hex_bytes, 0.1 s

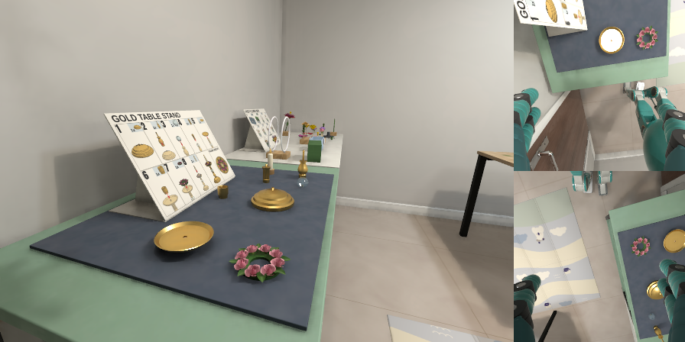R 146 -194 205, 0 100 0, -85 0 52, 126, tips 0 -75 146, 12 74 147, -12 74 147. L -249 -206 392, 0 100 0, 85 0 -52, 126, tips 0 75 145, 12 -74 147, -12 -74 147. Base. Camera 293, 0 26 96, 100 0 0

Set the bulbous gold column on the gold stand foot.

80080080080080080000080080080080080080080080080080080080080080080000080080080080080080080080080088D72A846
